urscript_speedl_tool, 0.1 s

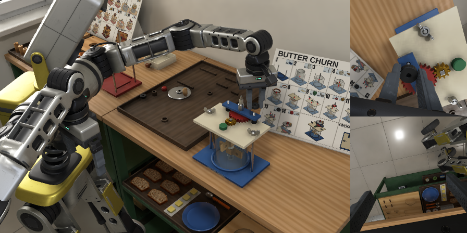R -259 638 747, 0 100 0, -71 0 70, 110. L 194 732 1069, 0 100 1, -100 0 -9, 24. Base. Camera 970, -4 58 81, 100 7 0

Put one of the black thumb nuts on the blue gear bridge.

speedl(in_tool([0.000, 0.000, 0.000, 0.00, 0.00, 0.00]), a=5) # right
rq_move(0) # right
speedl(in_tool([-0.005, -0.005, 0.026, -0.01, 0.06, -0.03]), a=5) # left
rq_move(213) # left
set_base([0.000, 0.000, 0.00])
